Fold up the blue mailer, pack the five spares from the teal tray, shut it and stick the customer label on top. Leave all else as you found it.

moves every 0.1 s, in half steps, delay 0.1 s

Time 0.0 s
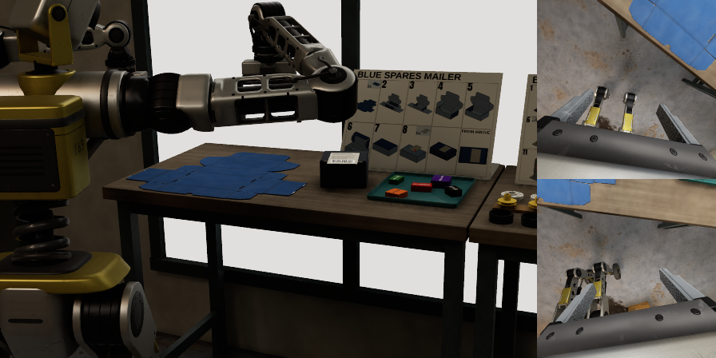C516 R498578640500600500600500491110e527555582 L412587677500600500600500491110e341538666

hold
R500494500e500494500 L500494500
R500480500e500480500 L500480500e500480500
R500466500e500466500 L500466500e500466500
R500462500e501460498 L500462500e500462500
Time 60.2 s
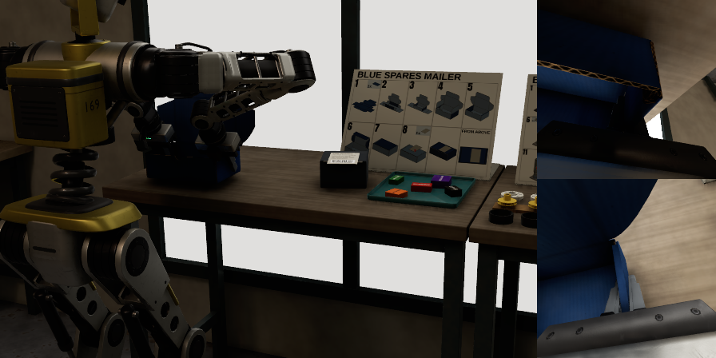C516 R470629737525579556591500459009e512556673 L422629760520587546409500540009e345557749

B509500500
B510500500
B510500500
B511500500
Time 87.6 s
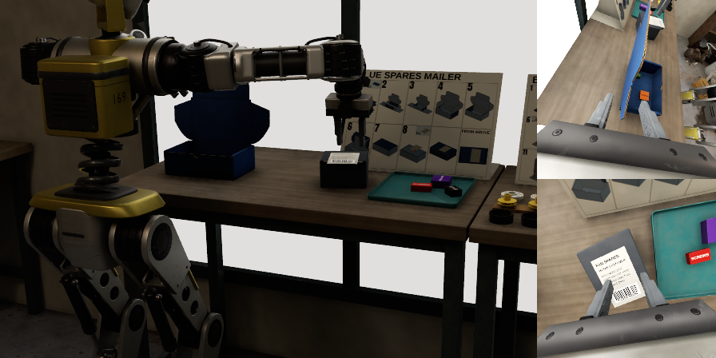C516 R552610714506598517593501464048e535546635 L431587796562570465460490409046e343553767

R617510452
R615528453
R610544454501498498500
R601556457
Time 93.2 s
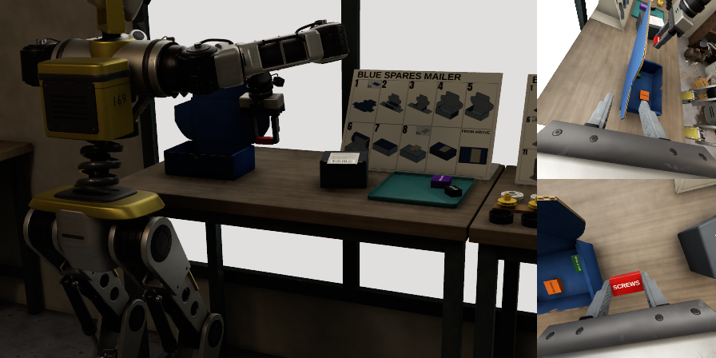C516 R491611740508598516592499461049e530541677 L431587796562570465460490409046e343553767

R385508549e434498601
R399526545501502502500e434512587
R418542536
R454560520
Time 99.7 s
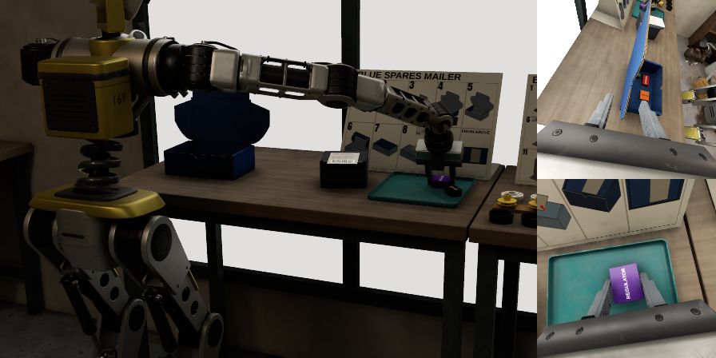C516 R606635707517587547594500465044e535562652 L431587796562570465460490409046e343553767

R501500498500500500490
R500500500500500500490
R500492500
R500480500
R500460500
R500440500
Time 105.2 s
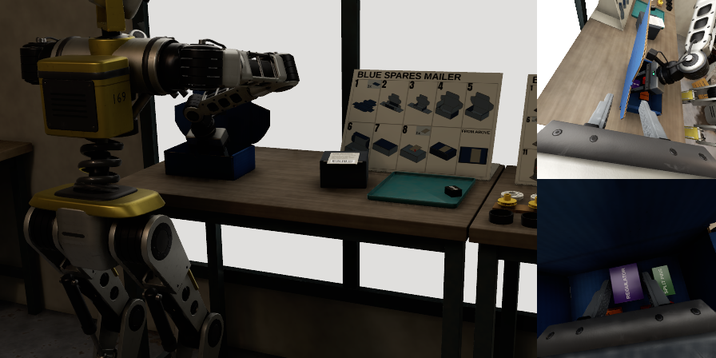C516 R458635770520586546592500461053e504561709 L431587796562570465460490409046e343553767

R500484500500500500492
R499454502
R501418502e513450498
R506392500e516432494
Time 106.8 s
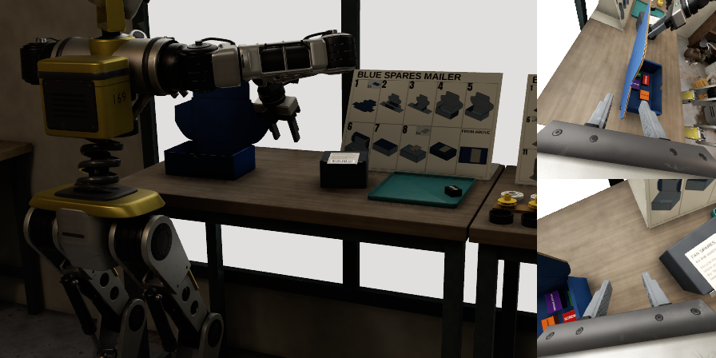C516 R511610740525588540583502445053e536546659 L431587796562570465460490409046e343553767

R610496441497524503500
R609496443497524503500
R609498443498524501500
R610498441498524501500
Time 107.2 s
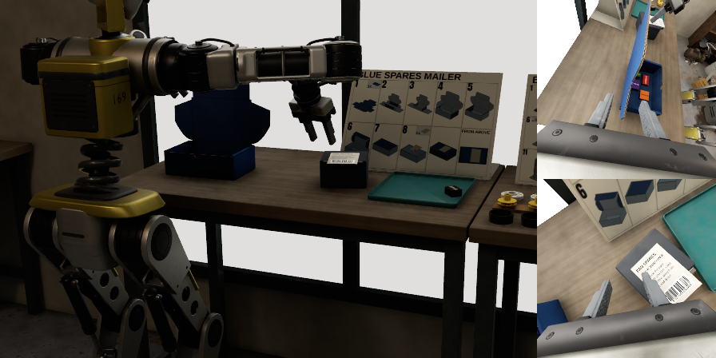C516 R535610728529590534572503431053e536548640 L431587796562570465460490409046e343553767

R610496441497522503500
R609494445497522503500
R609500445497524503500
R609510445495524503500
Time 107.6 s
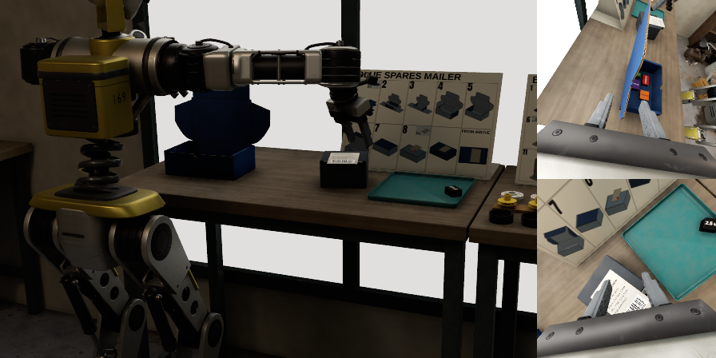C516 R558609716532591527560503420053e534549630 L431587796562570465460490409046e343553767

R609522445495524503500
R607530445497526503500
R604536446497526503500e505496518 Le499500502
R602540445497526503500e508498530
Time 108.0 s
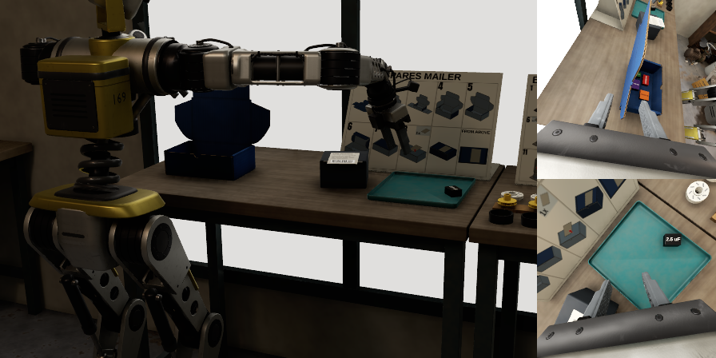C516 R581613704533593518544502410053e534550629 L431587796562570465460490409046e343553767

R601536449498524501500e509502540
R594536451498524501500e512506552
R574526464498518501500
R544516480498510499500
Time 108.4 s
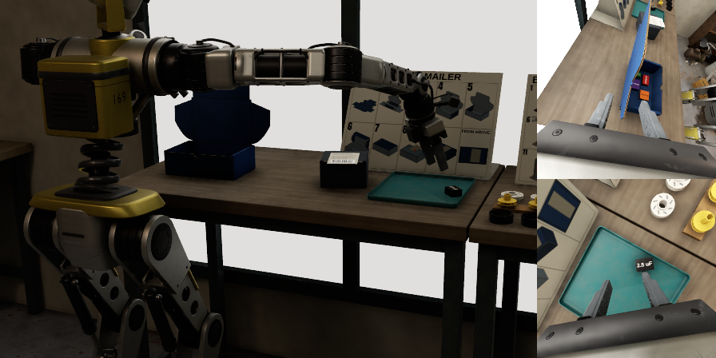C516 R603621693533594510527501404053e536550637 L431587796562570465460490409046e343553767

R519506493498504499500
hold
hold
hold
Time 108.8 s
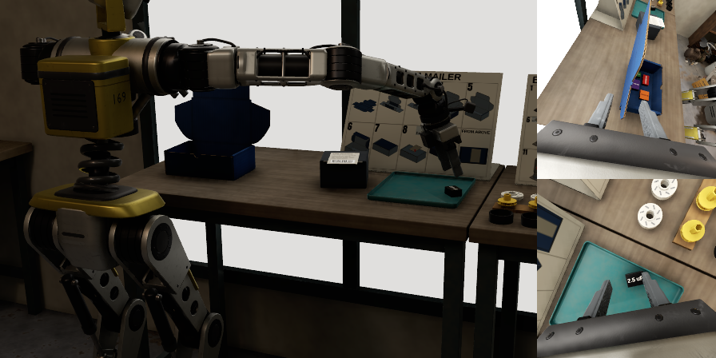C516 R609623690533594508522500403053e536551642 L431587796562570465460490409046e343553767

hold
R498528493500500500506
R498552487500498500500
R499552489
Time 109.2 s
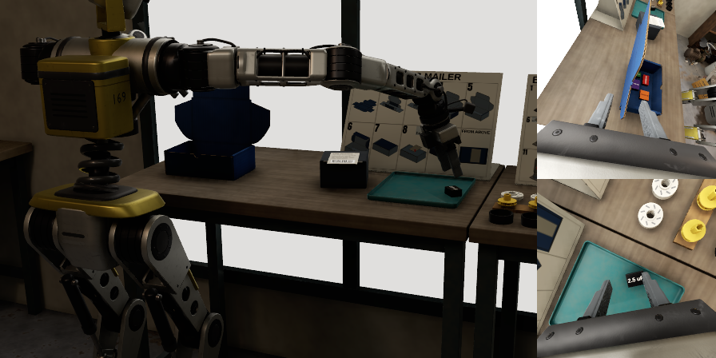C516 R608625689533594508522500403054e536552642 L431587796562570465460490409046e343553767

R499534498
R497516511
R495506524
R496502520
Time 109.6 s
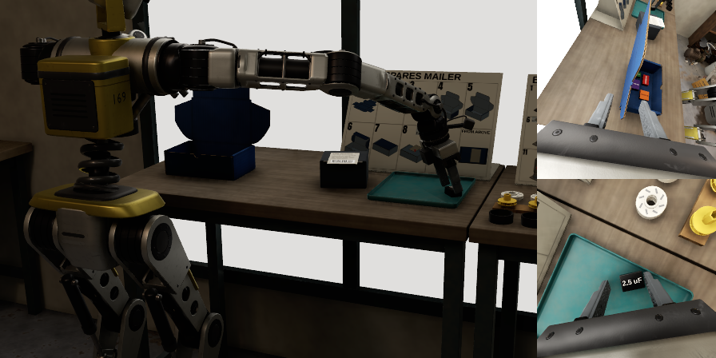C516 R608633689533594508523500403059e536554644 L431587796562570465460490409046e343553767

R501504504
R503508497
R501512498
R499508502
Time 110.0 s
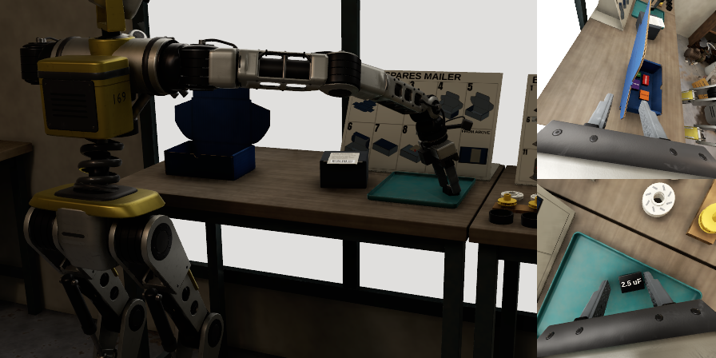C516 R608634691533594508523500403059e536555646 L431587796562570465460490409046e343553767

hold
hold
hold
R500500500500500500460
R500500500500500500460
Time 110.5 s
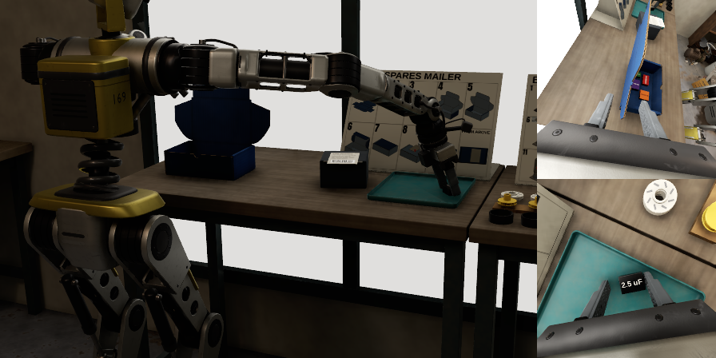C516 R608635691533594508523500403059e536556647 L431587796562570465460490409046e343553767

R500500500500500500460
R500500500500500500490
R501500498500500500490
R500500500500500500490
R500492500
R498480501
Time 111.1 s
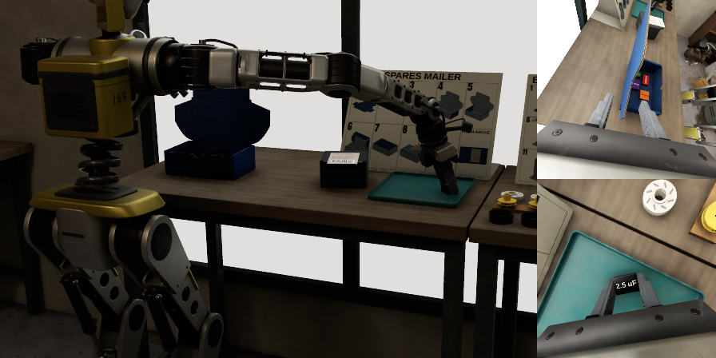C516 R608635691533594508523500403037e536556647 L431587796562570465460490409046e343553767

R498460499
R500438500
R500442500
R500470500
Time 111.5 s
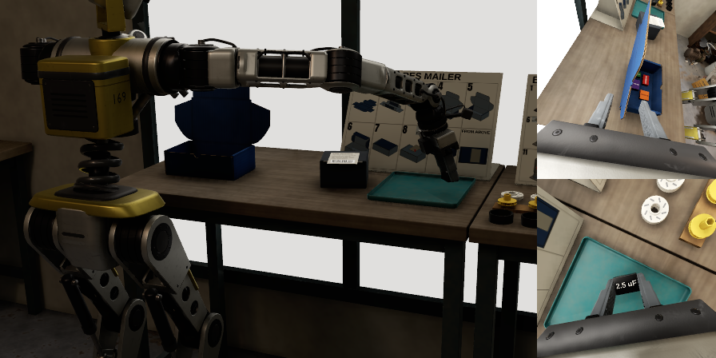C516 R608625691533594508523500403037e536553643 L431587796562570465460490409046e343553767

hold
hold
hold
R456484522500490500500
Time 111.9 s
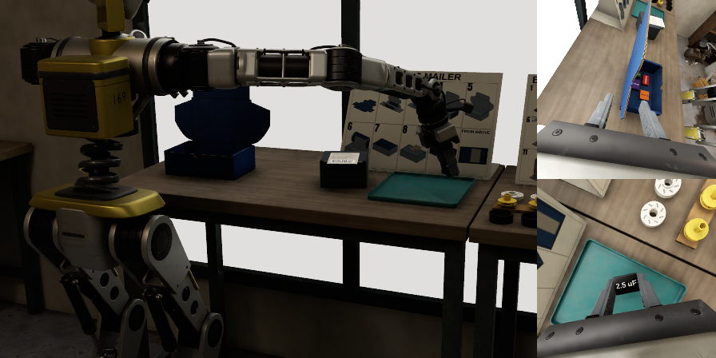C516 R608623691533594508523500403037e536551642 L431587796562570465460490409046e343553767

R412466542500478500500
R392456553500474500500
R391460555500474500500
R393462555500474500500
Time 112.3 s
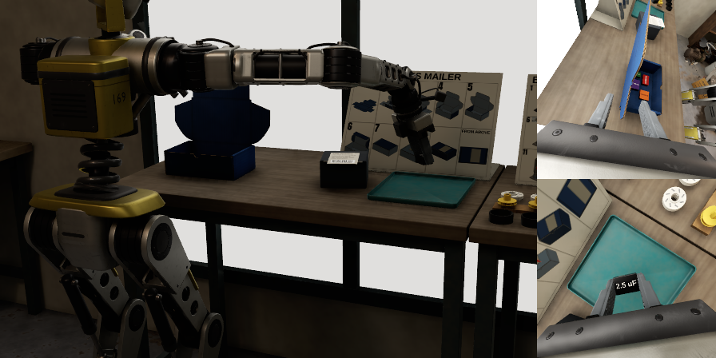C516 R590616700532594513537500407037e535550634 L431587796562570465460490409046e343553767

R392462553499474502500
R389470556499474502500e499488502 Le499500502
R386484559499474502500e504488516
R383494561500474500500e505490526
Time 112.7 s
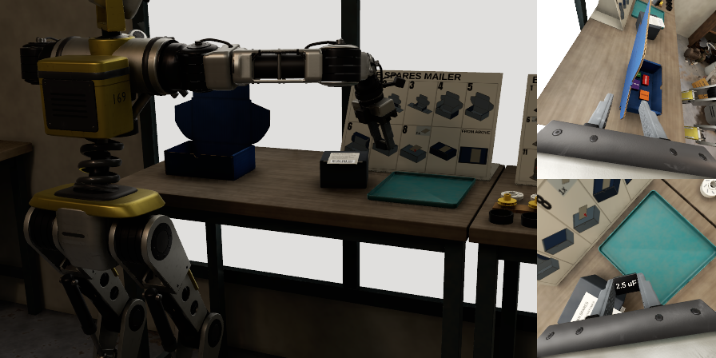C516 R567610711529594519554500416037e534548631 L431587796562570465460490409046e343553767

R384500559499476502500
R386500559499476502500
R386502559499476502500
R385502561502476501500e504490568
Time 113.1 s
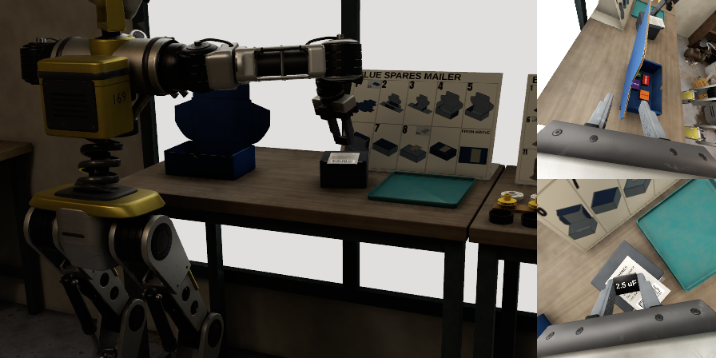C516 R542609724525594523568500427037e536546639 L431587796562570465460490409046e343553767

R387502562502476501500e500482575
R388502560500476500500e495484586
R388502560500476500500
R386502559499478502500
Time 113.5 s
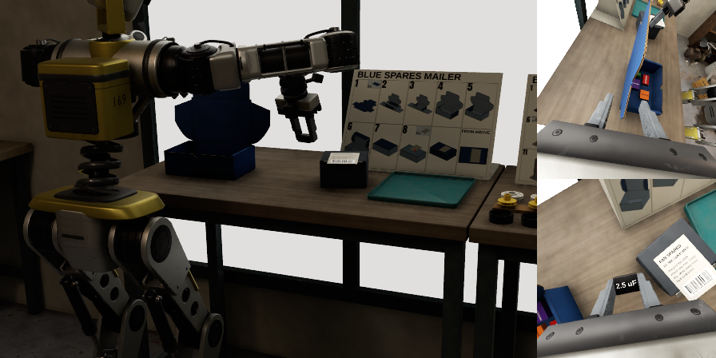C516 R518610737521594527580499440037e536544655 L431587796562570465460490409046e343554767

R386502559499480502500
R385504557500482500500
R383504554502486501500e459496600
R386502553502490501500e449492599
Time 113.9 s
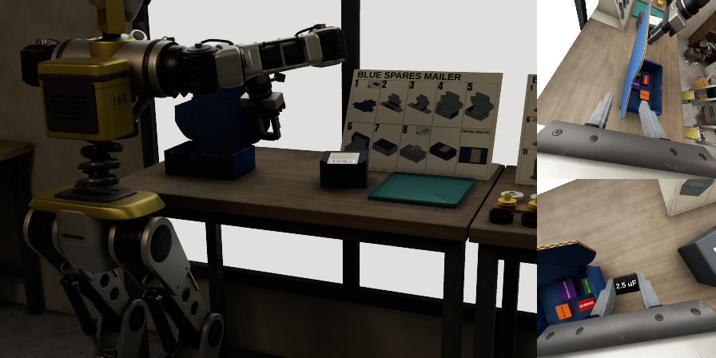C516 R493611749517594529588499452037e531543676 L431587796562570465460490409046e343554767

R389500556502494501500e442496595
R390504559500494500500e432506592
R390504561500494500500e423510588
R388504560500494500500e415508581
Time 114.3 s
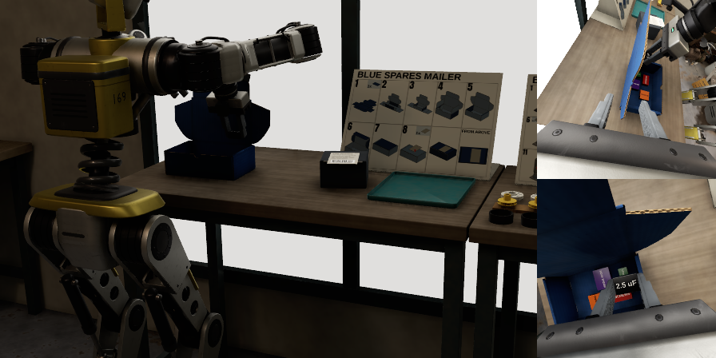C516 R470611761515594531590500456037e518543698 L431587796562570465460490409046e343553767

R388506558502494501500e409510573
R401522551502494501500e416520558
R420542543e426532544
R457564525e450540527
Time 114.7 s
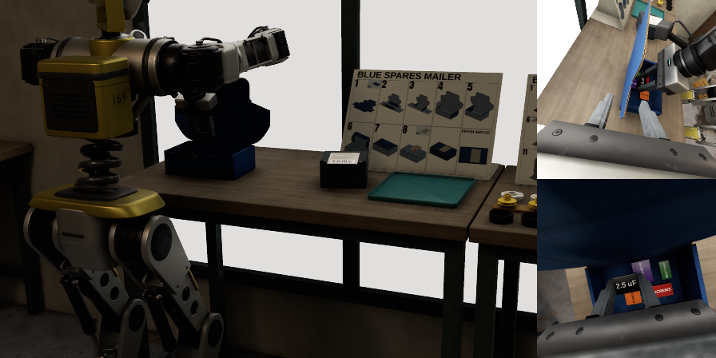C516 R447615773514594531592500460037e499546713 L431587796562570465460490409046e343553767

R487578509e481544507
R503576503e494546500
R502564501e491534502
R501548498
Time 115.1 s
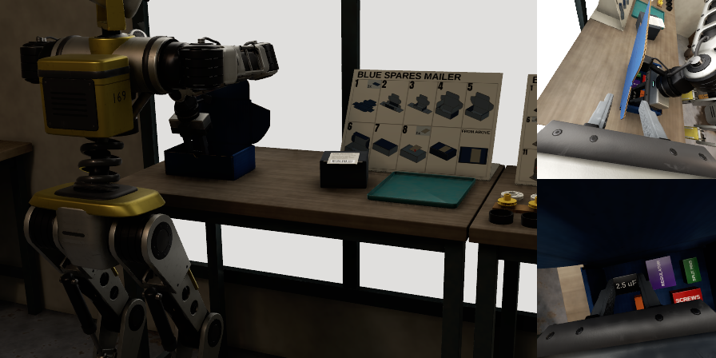C516 R444630775514594532592500460037e491554717 L431587796562570465460490409046e343553767

R500526500500498500500
R500512500
hold
hold
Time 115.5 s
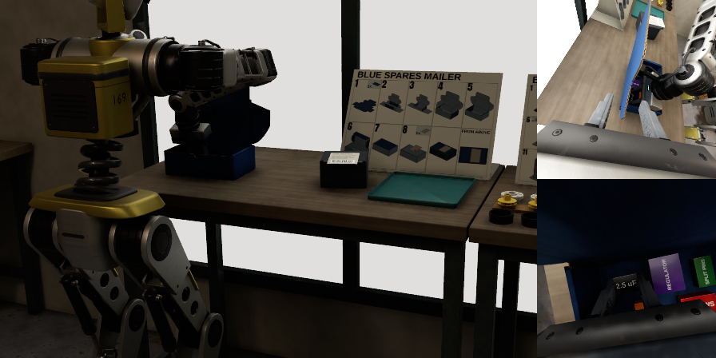C516 R444635775513594532592500461037e490558717 L431587796562570465460490409046e343553767

hold
R502500501500500500514
R502500501500500500508
hold
hold
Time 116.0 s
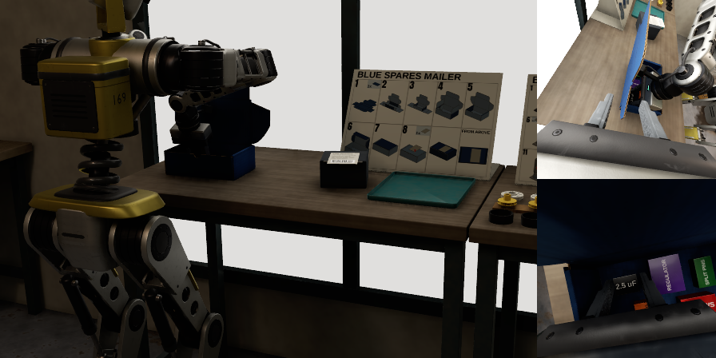C516 R444635775513594532592500461045e490558717 L431587796562570465460490409046e343553767

R499482498
R499452498
R499420498
R501400496e516442496
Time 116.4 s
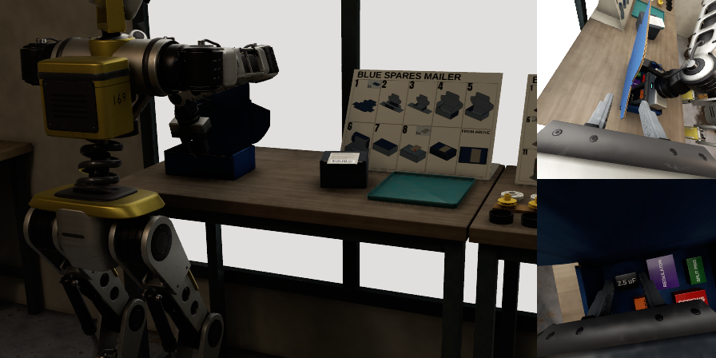C516 R443629775513594532592500461045e491556717 L431587796562570465460490409046e343553767

R517400486501490502500e539436481
R541418467502472507500
R564442448505458512500
R572458440507448512500
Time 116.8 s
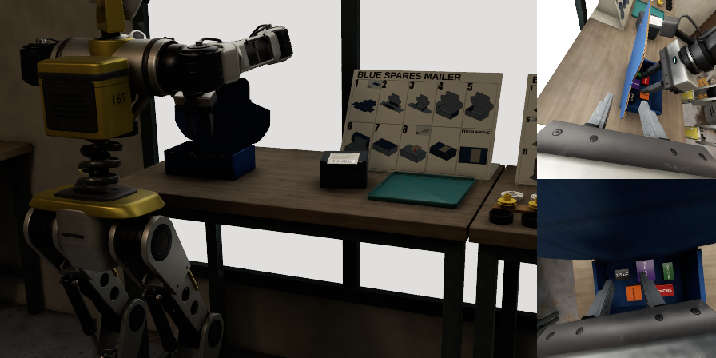C516 R449609770506594535596504473045e501544712 L431587796562570465460490409046e343553767

R575468439507444512500
R578472442506442514500
R582474452508442515500
R584478465512442514500e560516386
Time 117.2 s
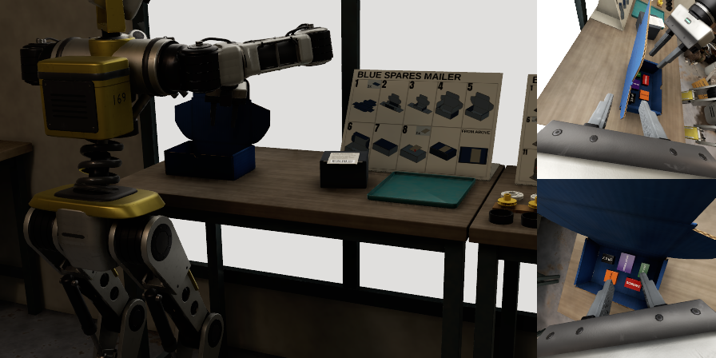C516 R465602758482591537598514514045e524544689 L431587796562570465460490409046e343553767

R587480482515444513500e539516407 Le500494500
R589484502517446512500e524528436
R590488513520446510500e512544462 Le500500500
R590488515522444511500
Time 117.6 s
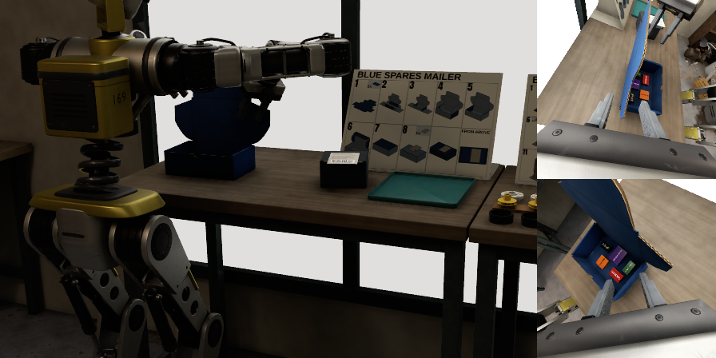C516 R484598755458584535583519553045e533548670 L431587796562570465460490409046e343553767

R585486515521444513500
R576484531522448511500
R566484545520454510500 L502502501
R546486554513466506500 L507510496
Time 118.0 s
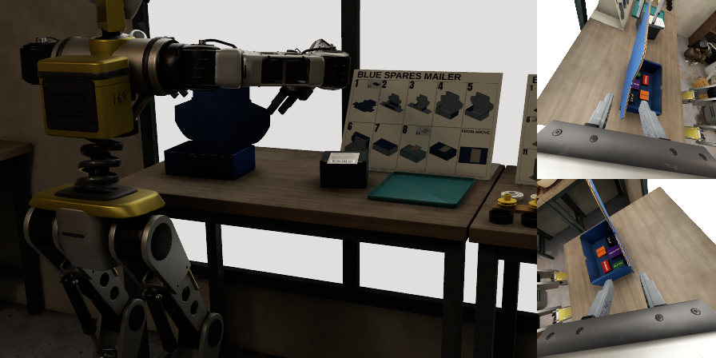C516 R502594760439574528554514583045e533555671 L431587796562570465460490409046e343553767

R528490561508480502500 L517520491
R518492564506486502500 L523526486
R502504555504490501500 L528532483
R476526539502496499500 L536540479
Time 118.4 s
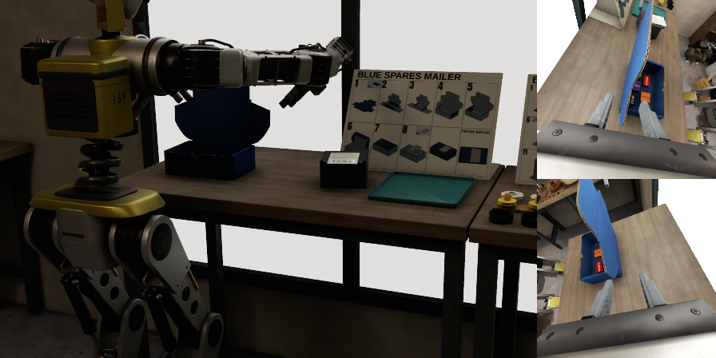C516 R508592773432570522540511591045e523556690 L435591794562570465460490409046e344554767

R457546525 L539546474
R453554517 L542548473
R460542513e495518503 L534538479
R479522508e497504503 L517520491
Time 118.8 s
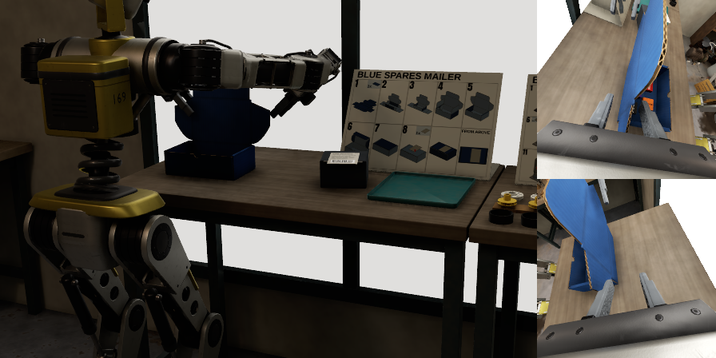C516 R499602777432570521539510591045e518560696 L443601789562570465460490409046e348559768

hold
hold
L500500500
R500500500500500500504 L500500500500500500460
L500500500500500500460
